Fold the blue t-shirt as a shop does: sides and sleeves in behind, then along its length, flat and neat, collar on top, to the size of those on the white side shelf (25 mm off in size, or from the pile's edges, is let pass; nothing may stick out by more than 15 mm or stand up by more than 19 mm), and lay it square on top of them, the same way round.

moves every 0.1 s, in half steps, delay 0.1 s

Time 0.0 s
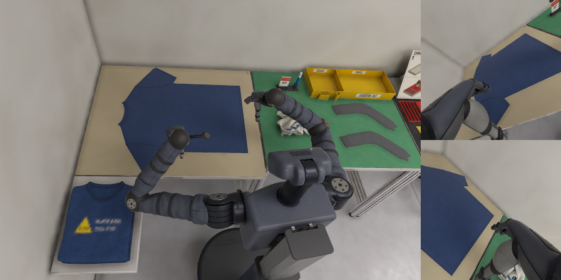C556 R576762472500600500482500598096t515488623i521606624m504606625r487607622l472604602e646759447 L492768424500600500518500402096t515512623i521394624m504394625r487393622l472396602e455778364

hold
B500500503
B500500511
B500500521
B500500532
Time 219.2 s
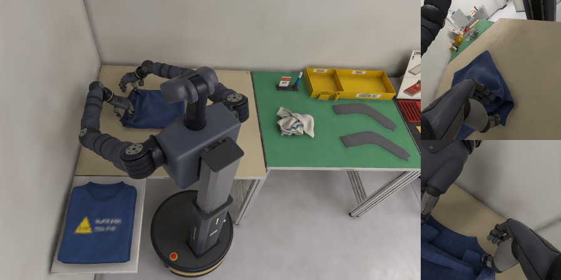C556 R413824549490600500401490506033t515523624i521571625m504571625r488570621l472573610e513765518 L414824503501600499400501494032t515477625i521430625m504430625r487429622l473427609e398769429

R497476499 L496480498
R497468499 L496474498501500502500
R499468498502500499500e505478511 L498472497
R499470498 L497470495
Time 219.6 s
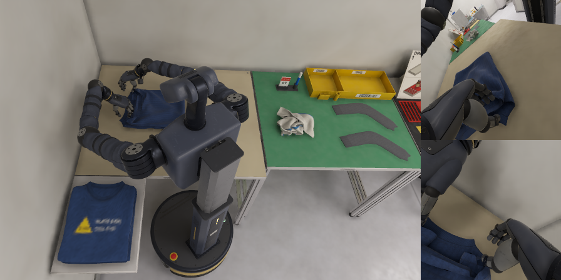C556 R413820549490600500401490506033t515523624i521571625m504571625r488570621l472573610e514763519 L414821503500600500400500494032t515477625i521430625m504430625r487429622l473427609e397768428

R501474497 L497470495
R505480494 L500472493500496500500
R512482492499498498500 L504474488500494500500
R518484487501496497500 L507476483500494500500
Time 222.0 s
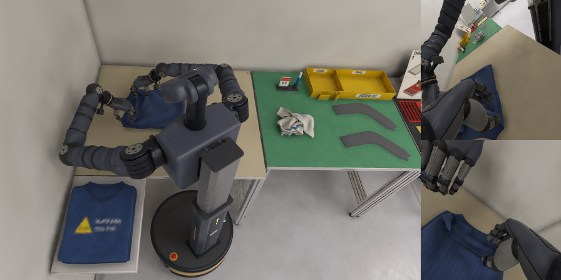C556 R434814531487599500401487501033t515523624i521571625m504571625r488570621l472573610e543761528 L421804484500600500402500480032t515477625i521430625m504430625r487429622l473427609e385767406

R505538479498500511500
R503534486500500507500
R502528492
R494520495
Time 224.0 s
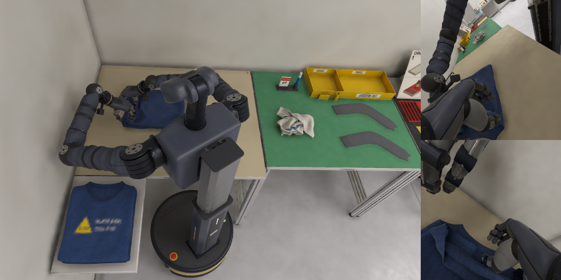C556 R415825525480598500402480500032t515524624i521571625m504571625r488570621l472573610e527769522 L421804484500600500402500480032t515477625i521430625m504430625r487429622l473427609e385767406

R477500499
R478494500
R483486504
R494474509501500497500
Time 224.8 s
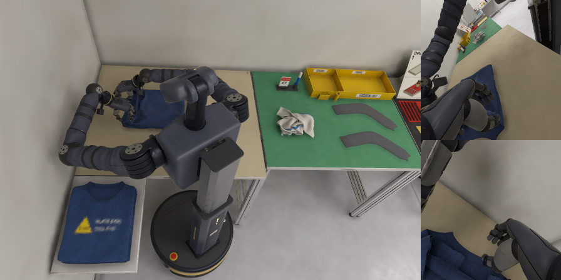C556 R412817528485599500401485500032t515524624i521571625m504571625r488570621l472573610e522764522 L421804484500600500402500480032t515477625i521430625m504430625r487429622l473427609e385767406

R574466527499500488500
R559480518
R527492508499500496500
hold
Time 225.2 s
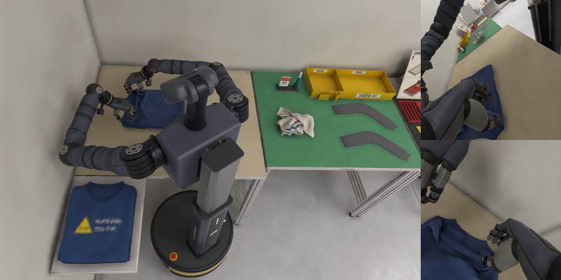C556 R426809534492600500400492501032t515524624i521571625m504571625r488570621l472573610e533757528 L421804484500600500402500480032t515477625i521430625m504430625r487429622l473427609e385767406

hold
hold
R515500504t500499500r500501500l500501500 L517500503501502502500m500499500
R530500508499500503500t500498500i500501500m500501500r500502500l500502500 L535500508t500501500i500499500r500499500l500499500
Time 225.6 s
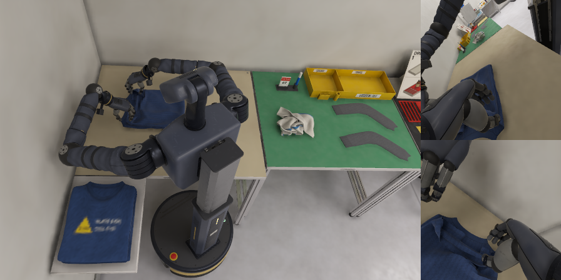C556 R427809534493600500400493501032t515524624i521571625m504571625r488570621l472573610e533757528 L421805484500600500402500480032t515477625i521430625m504430625r487429622l473427609e385767406

R540500512 L544500511499502503500
R544502511499498503500t500498500i500502500m500502500r500502500l500502500 L547502511499504503500t500502500i500498500m500498500r500498500l500498500
R547502511 L552502512499504503500
R550500512t500498500i500502500m500502500r500502500l500502500 L555504513499504503500t500503500i500498500m500498500r500498500l500498500
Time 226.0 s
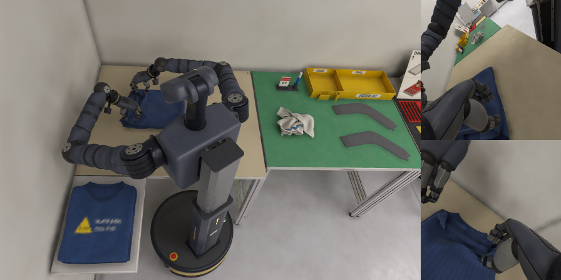C556 R436809536491600500400491500036t515522624i521572625m504572625r488573621l472575610e544758529 L431805486498600500401498483035t515478625i521428625m504428625r487428622l473426609e388769412

R552500512499498503500 L561504514499506503500t500502500l500498500e516502533
R556504515t500498500i500502500m500502500r500502500l500502500 L563504514t500503500i500498500m500498500r500498500l500497500e517500535
R559504515 L563506514501504502500i500498500r500498500l500498500
R558504513499498503500t500497500i500502500m500502500r500502500l500502500e555492496 L565508513499506503500t500502500i500497500m500497500r500497500l500498500
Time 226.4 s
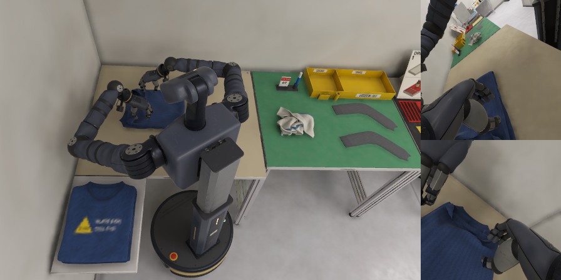C556 R446809539490599500401490499039t515520624i521574625m504574626r487574621l472577610e553758529 L442806489496600499401496486039t515480625i521426625m504426625r487426622l473423609e391769418

R558506513t500498500 L568510514499506503500i500498500
R561506514499500503500t500497500i500502500m500502500r500502500l500502500 L566512515501506504500t500502500i500498500m500498500r500498500l500498500
R560506512499500503500r500502500 L565512513l500498500
R560506512499498503500t500498500i500502500m500502500r500502500l501502499 L565512513499504503500t500503500i500498500m500498500r500498500l500498500
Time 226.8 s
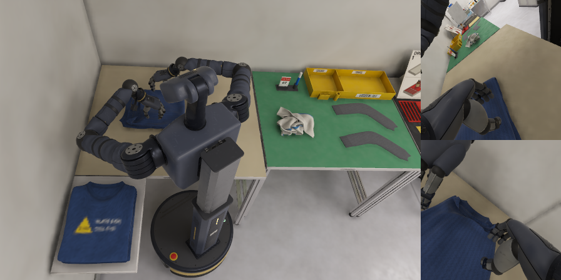C556 R459810542488599500401488498044t515517624i521576625m504576626r487576621l472579610e566757527 L457808492493600499401493491044t515482625i521423625m504423625r487423622l473421609e397771426

R558508511r500502500 L564514512499506503500
R556510510t500499500i500502500m500502500l500502500 L563514510501506502500l500499500
R553514510499500503500 L560518510501504502500l500499500
R552520508 L557522509501502502500
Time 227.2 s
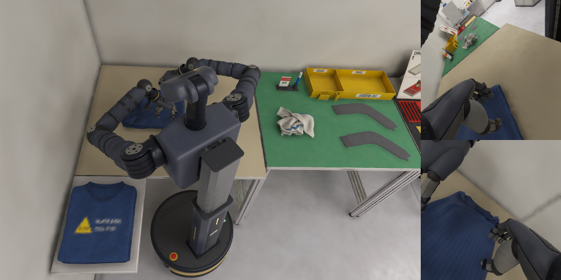C556 R474813545486599500401486498048t515516624i521578625m504578626r487579621l472581609e580756523 L473812495491600499401491495048t515485625i521422625m504421625r487421622l473419609e407773436

R546522507 L553526507501502502500
R543524506t500499500r500501500 L549526508501502502500i500499500m500499500r500499500
R541526506499500503500 L545526508501502502500
R535526505 L541526506501502502500
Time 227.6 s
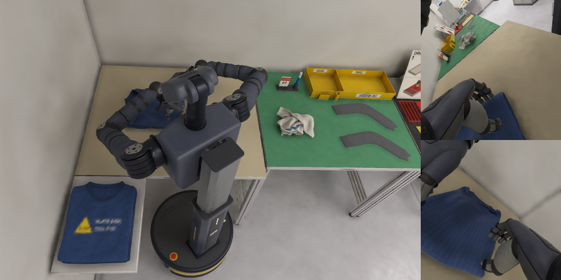C556 R483817546485599499401485498049t514515624i521579625m504579626r487579621l472582609e585756520 L483817497490599500401490496049t515485625i521421625m504421625r487421622l473419609e414775440

R532522504 L536524502
R527518503 L528520502500502500500
R516512501 L517512503
hold
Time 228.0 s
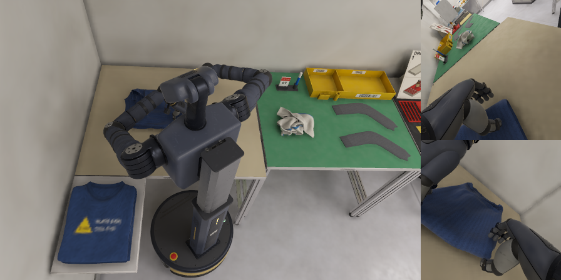C556 R490822547483599499401483498049t514515624i521579625m504579626r487580621l472582609e590757518 L491822498489599500401489498049t515485625i521421625m504421625r487420622l473419609e420777443

hold
hold
hold
R499504498 L499502498
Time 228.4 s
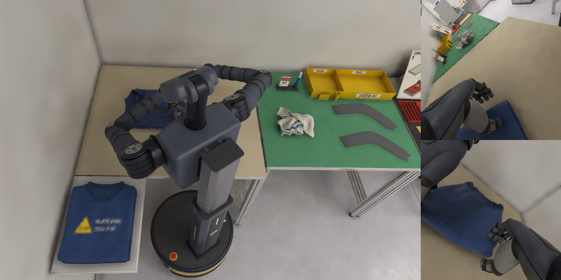C556 R491823547484599499401484498049t514515624i521579625m504579626r487580621l472582609e590757518 L492823498489599500401489498049t515485625i521421625m504421625r487420622l473419609e420777443

R499508498 L499508498
R499512498 L500512500499500503500
R499512498 L498512501
R499512498 L498512501
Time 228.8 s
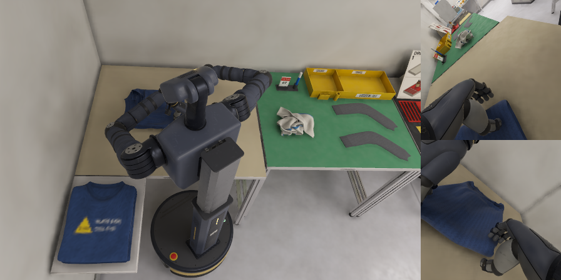C556 R490824547484599499401484498049t514515624i521579625m504579626r487580621l472582609e590757518 L492824498488599500401488498049t515485625i521421625m504421625r487420622l473419609e421778443

R499514498e495498503 L498514501
R499514498502500499500 L500514500
R497512499 L499514498
R499512498 L499512498
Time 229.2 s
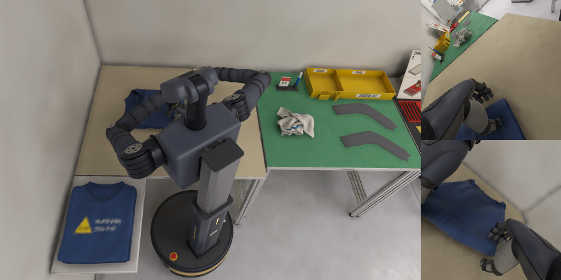C556 R490827547484599500401484497049t514515624i521579625m504579626r487580621l472582609e589758518 L491827498487599500401487498049t515485625i521421625m504421625r487420622l473419609e421779443

R499510498 L498508501
L500504500
hold
hold
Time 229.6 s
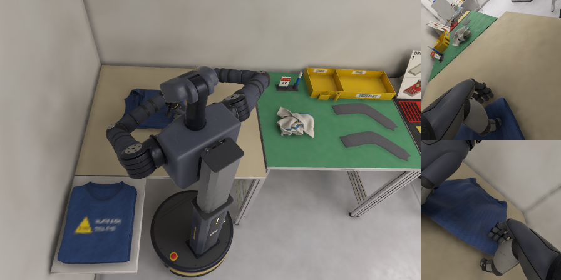C556 R490829547484599500401484497049t514515624i521579625m504579626r487580621l472582609e588759518 L491829498488599500401488498049t515485625i521421625m504421625r487420622l473419609e422780442

R500500500m501500499
hold
R500502500499500498500 L498502501
R500504500 L498504501
R498506501 L500506500
R498508501m500500501 L500508500
R500508500m499500501 L500506500t501501500
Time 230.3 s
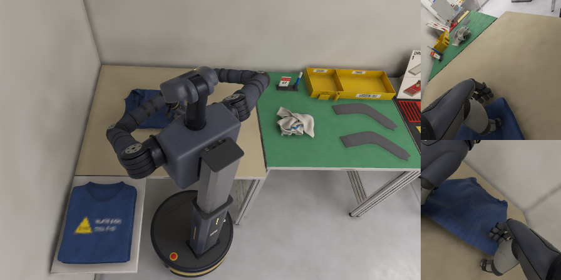C556 R490830547485599499401485497050t514515624i521579625m505579625r487580621l472582609e588759518 L491830499488599500401488498049t515485625i521421625m504421625r487420622l473419609e422780442

R500510500 L498506501
R500512500t501500500 L498506501
L498508501
hold
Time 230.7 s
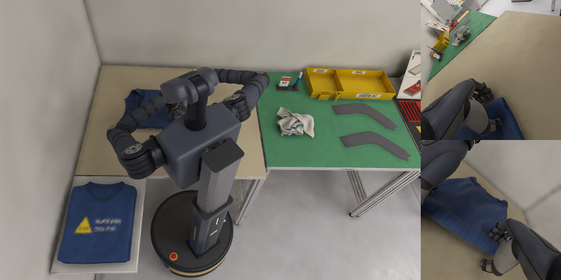C556 R490830547485599500401485498050t514515624i521579625m504579625r487580621l472582609e587759518 L491830498488599500401488498050t515486624i521421625m504421625r487420622l473419609e422780442

hold
R500510500t501502500i500499500m500499500r500494500l500495500 L496506501t500498500i500501500r500505500l500505500
R498510501t501507500i500496500m500498500l500494500 Lt500492499i500504500m500502500r500506500
R497510499499500503500t501513498i500493499m500496499r500495500 L494506502t501486498i500507499m500504499
R496508501t501521497i499490499m500494499r500498500l500498500 L493506500499498503500t502480497i500511499m500506499r500503500l500502500
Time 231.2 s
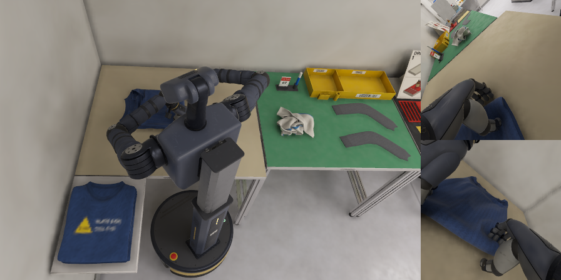C556 R490830547485599500401485497048t515515624i521577625m504578625r487575621l472577609e587759518 L491830498488599500401488498046t515483624i521422625m504422625r487425622l472423609e422780442

R494508499499500503500t501519497r500498500l500498500 L493506500m500505499r500503500l500503500
R496506501499500503500t501512498i500492499m500494500r500496500l500496500 L496504501499500503500t501486497i500508499m500505499r500504500l500505500
R500506500499500503500t500502500r500494500l500494500 Lt501490498m500505500r500505500l500506500
R500508500499500503500t500499501i500497500r500494500l500494500 L500504500499500503500t501495499i500503500r500505500
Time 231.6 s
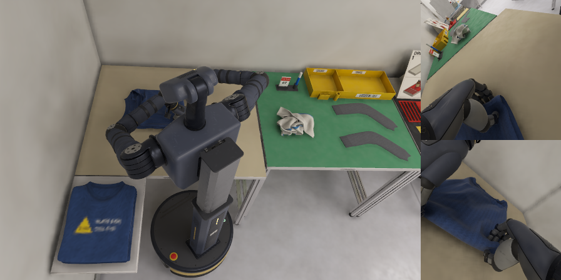C556 R488831547483598500402483497022t516533622i521569624m504571624r487571621l472573609e587760518 L490831499486599500401486497024t515469622i521433624m504428624r487429622l472428609e421780442

R497508499499500503500t500498501m500497500 L497504499i500502500r500504500l500504500
R497508499499500503500t500497501m500498500r500497500l501497500 L497504499499502503500t500499501i500500501r500504500l500503500
R497508499t500502500i500497500m500497500r500498500 L496504501t501497500i500502500m500502500
R497508499499500503500r500498500l500498500 L496504501499500503500t501498500r500503500l500502500
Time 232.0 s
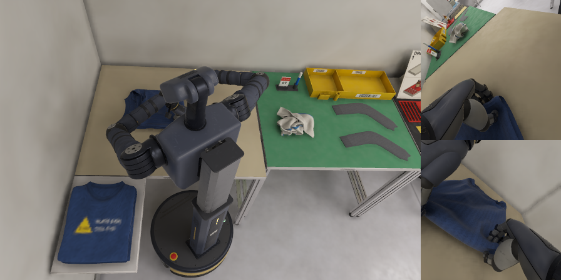C556 R488831547480598500402480498023t516530623i521567625m504569624r487566621l472567609e587761518 L489831498484599500401484498020t515468623i521434625m504431624r487434622l472432609e422779442

R497508499499500503500t500507499i500496500m500497500 L494506502t501495499i500504499m500503500l500502500
R496510501499500503500t501512497i500493499m500496500r500498500l500498500 L494506502499500503500t501496499r500502500l500502500
R496510501501500504500t501516495i500491498m500494499 L493504500501500504500t501492498i500505499m500503500r500502500l500502500
R497508499499500506500t501513496r500498500l500498500 L494504499501500504500t501491498i499506499m500503500
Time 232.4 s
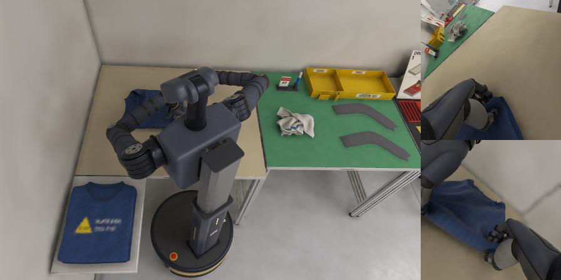C556 R487831547477597500403477498016t515534622i521564625m504566624r487563621l472565609e587762517 L489831499481598500402481498015t515465622i521436624m504434624r487436622l472435609e422779443

R497508499498500504500t502511497i499492498m500495499r500498500l500498500 L496506501498500504500t502488496i499508498m500504499r500502499l500502500
R497508499498500504500r500497500l500498500 L496506501499500506500t502488496m500504499r501503499l500502500
R497510499499500506500t502509497i499492498m501496499l500498500 L493506500499500506500t502488496i500509498m500505499r501503500l500502500
R497510499500500507500t502510497i500491498m501495499r500498500l500498500 L493504500499500506500
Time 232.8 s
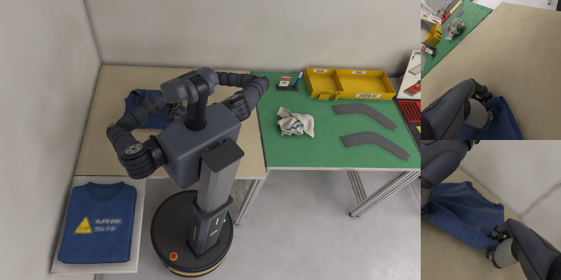C556 R486831547472596499404472498008t515540621i521562624m504563624r487561622l472563609e588763516 L488831498478598500402478498009t515462621i520438624m504436624r487438622l472437609e422778443

R496510501500500507500r500498500 L493506500500500507500t502488496r500503500l500501500
R496510501500500507500l500498500 L493506500500500507500i500510497m500505498r500504499l500502500
R494508499499500506500t502511496i499491497m500495499r500497500l500498500 L491506501499498506500t502488496
R494508499499498503500 L489506502
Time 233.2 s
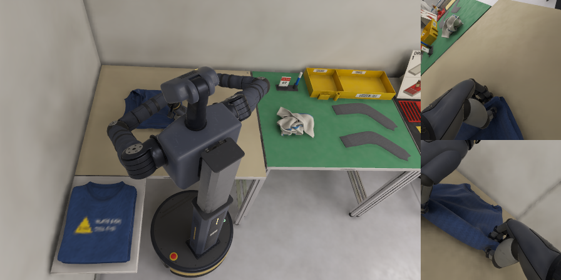C556 R486831547467594499406467498007t515540621i521561625m504562624r487560622l472561609e589766515 L488831498474597500403474498007t515461622i521439625m504438624r487439622l472439609e422777444

R494508499t502512496i499490497 L488504501m500504499
R494508499500500500500 Ll501501500
Rm500495499l500499500 Lt502488495m500505499r500503500
Rr500498499 Li499511497
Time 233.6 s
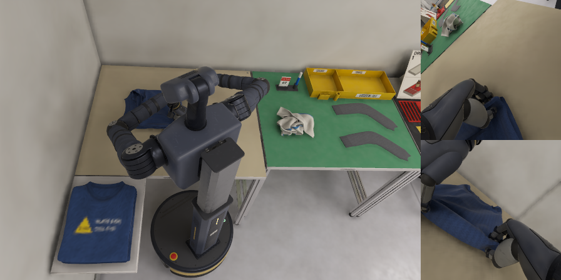C556 R485831547465594499406465498006t515540622i521561625m504561625r487559622l472560609e589767514 L487831498473596499404473497007t515460622i521439625m504438625r487440622l472440609e422777444

Rt502513495m500494498l500499500 L492506503t502487495l500501500
Ri500489497r500498500
Lr500503499
Rl500499500 Lm500505498l500501500
Rt502514495r500498499 L492504503
Ri499489496 Lt502486495
Rm500494498
Li500511496
Rr501498500
Rt502515495l500499500
hold
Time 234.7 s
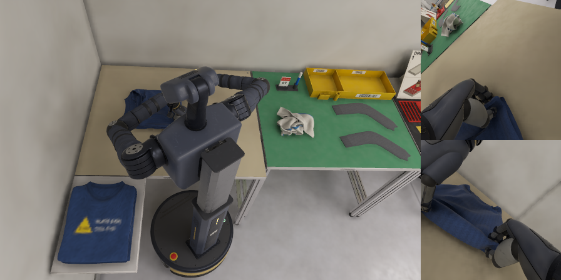C556 R485831547465594499406465498005t515540622i521560625m504560625r488557622l472557609e589767515 L487831498473596499404473497006t515460622i522439625m504439625r487442622l472442609e422777444

hold
Rm501494498
Rt502515494r500498499
L494504502
R494502499 L494496502
R494494499499500498500 L491488501
R494486502 L491482501i499511497
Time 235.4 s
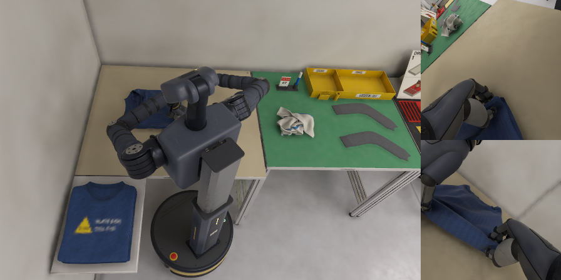C556 R485830547466594499406466498005t516540622i521560625m504560625r488556622l472557609e589766515 L487830498473596499404473497005t515460622i522440625m504440624r487442622l473442609e422777444

R496476501501500497500i499488496m500494498 L493478500500502500500
R496472501 L494474499499502498500
R496470501499500498500r500498500l500499500 L494470499t502486495m501504499r500503499l500501500
R494468499501500497500t502516494 L493468500501500497500
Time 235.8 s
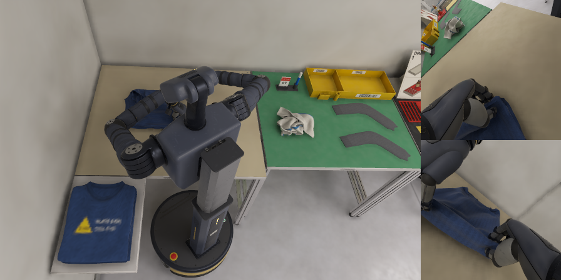C556 R484825547467594499406467498004t516540622i521559625m504559625r488555622l472557609e589764516 L485825498474596499404474498005t515460622i521440625m504440624r487442622l473442609e420775445

R493466500501500494500 L492466498i499511496m500505498
R492466498500500493500m500494498 L491466497499500496500t502485494i499512496m500505498l500501500
R492464498498500494500 L490466500499500496500
R490464500499500496500 L490464500499500496500
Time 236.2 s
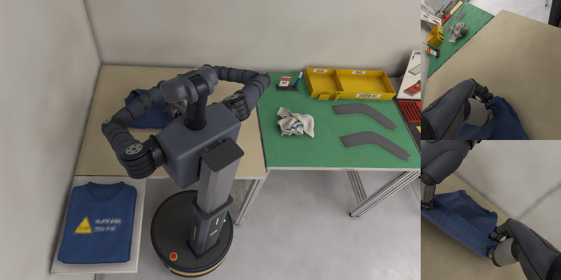C556 R483818547471596499404471498004t516540623i521560625m504559626r487555622l472556609e589759517 L483817498477597499403476498004t516460622i521440625m504441624r487443622l472443609e418772445

R490464500501500494500l501499500 L490464500501500494500r501503500
R488462501500500493500m501494497r500498500 L489464498500500493500
R487462499500500493500 L489464498
R487464499500500493500 L487466499499500496500
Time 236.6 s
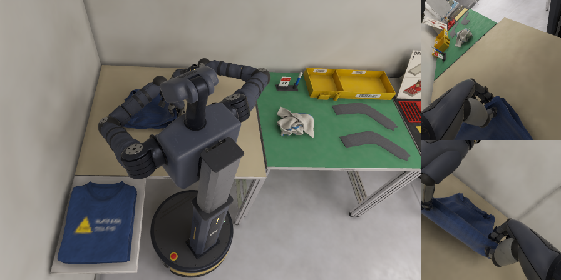C556 R481810547476597499403476498004t516540623i521560625m504559625r487554622l473555609e587756519 L481809498481598500402481498004t516460623i521440625m504441624r487444623l472443609e415770444

R487466499500500493500r500499499e486484512 L487466499499500496500
R487466499501500494500i499487496e486482512 L487466499499500496500l500501500
R487466499501500494500 L488468501501500494500
R486470497499500496500t501517493 L488470501501500494500
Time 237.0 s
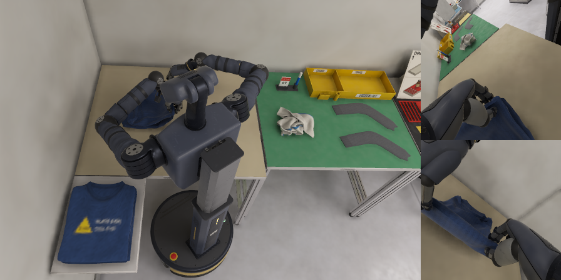C556 R478802547481598499402481498004t516540623i521559626m504558625r487554622l473555609e585752522 L478802498484599500401484498004t516460623i521440625m504441624r487444623l472444609e412768444

R486472500499500496500 L487472499499500496500
R487474499501500494500 L487474499499500496500
R490474500501500494500m500494497 L490476500
R490478500 L490478500501500497500
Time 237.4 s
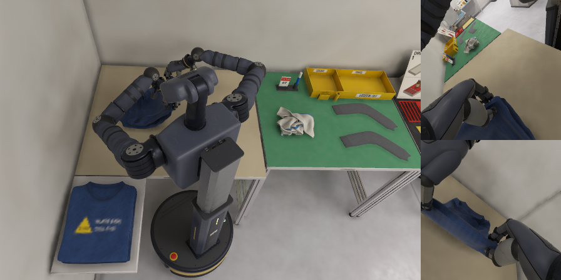C556 R475796547485599500401485498004t516540623i521559626m504558625r487554622l473555609e581750524 L476796498488599500401488498004t516460622i521440625m504441625r487444623l472444609e410766443

R490482500501500497500 L493482500
R494490499m500494498 L496490501499498498500
hold
L499500498500500500500
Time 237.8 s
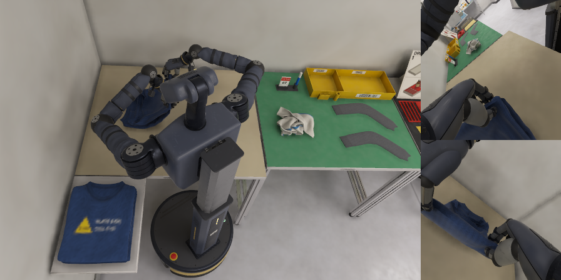C556 R474793547487599500401487498004t516540623i521559626m504558625r487554622l473555609e579749525 L475792498489599499401489498004t516460622i521440625m504441625r487444623l472444609e409764443

Rt502518493
Ri500487495r500498500l500499500
hold
Rm501493497
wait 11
R500498500 L502498499
R500490500e500486500 L502488499e497484499
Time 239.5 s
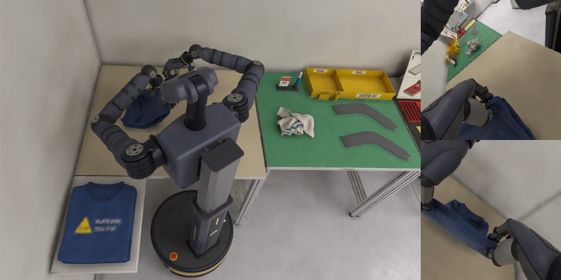C556 R474793547486599500401486498004t516539623i522559626m505558625r487553622l473554609e579749525 L474793498489599499401489498004t516460622i521440625m504441625r487444623l472444609e409764442

R501476497e500472500 L500476500e497470499
R501462497e500462500 L500464500e497462499
R502452499e500458500 L501454497e498458501
R500446500e500456500 L501446497e499454503
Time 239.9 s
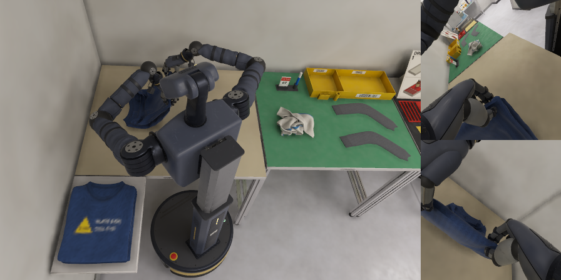C556 R474787547486599500401486498004t516539623i522559626m505558625r487553622l473554609e579744525 L475786498489599500401489498004t516460622i521440625m504441625r487444623l472444609e408759443

R500452500e500458500 L500452500e500458500
R500460500e500460500 L500460500e500460500
R500462500e500460500 L500462500e500462500
R500460500e500462500 L500462500e500462500
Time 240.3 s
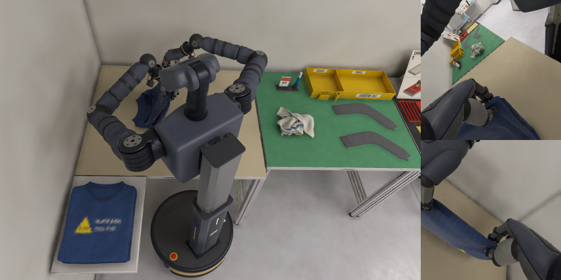C556 R474777547486599500401486498004t516539623i522559626m505558625r487553622l473554609e579735525 L475776498489599500401489498004t516460622i521440625m504441625r487444623l472444609e408749443

R500460500e500462500 L500462500e500462500
R501462497e500462500 L499462498e500462500
R499462498e500462500 L501460497e500462500
R500462500e500462500 L502462499e500462500
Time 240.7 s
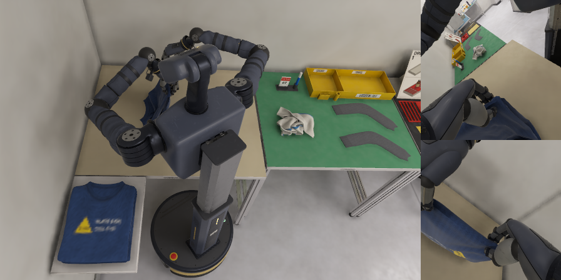C556 R474768547486599500401486498004t516539623i522559626m505558625r487553622l473554609e579726525 L474767498489599499401489498004t516460622i521440625m504441625r487444623l472444609e408741443

R500462500e500462500 L500464500e500462500
R500466500e500462500 L500466500e499464498
R500474500e500466500 L500474500e501470497
Re500482500 L499488498e501484497
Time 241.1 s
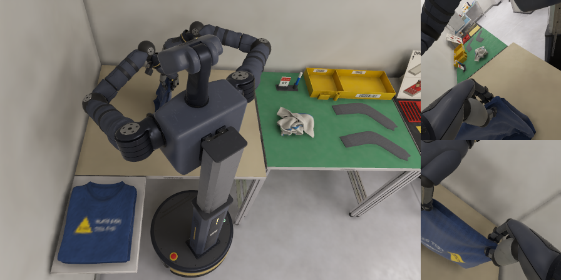C556 R474760547486599500401486498004t516539623i522559626m505558625r487553622l473554609e579718525 L475760498489599500401489498004t516460622i521440625m504441625r487444623l472444609e408732443

hold
hold
hold
hold
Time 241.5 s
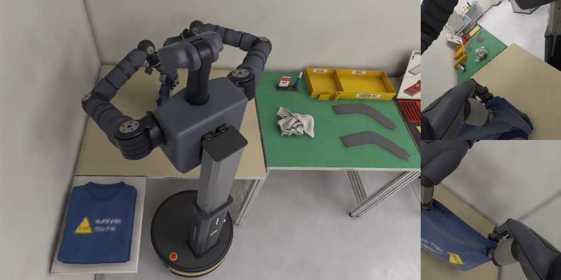C556 R474760547486599500401486498004t516539623i522559626m505558625r487553622l473554609e579715525 L474759498489599499401489498004t516460622i521440625m504441625r487444623l472444609e408730442

hold
L502498499
R499496498 L500496500
R497490499 L494492499
R496484498499500498500 L492486498501500497500
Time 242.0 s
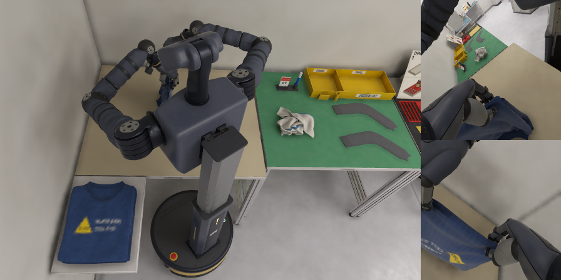C556 R474759547486599500401486498004t516539623i522559626m505558625r487553622l473554609e579715525 L475759498489599500401489498004t516460622i521440625m504441625r487444623l472444609e408730443

R493480497501500497500 L491482497
R491478497501500497500 L489480495501500497500
R491476497501500497500 L489476495501500497500
R492474498499500496500 L489476498501500497500
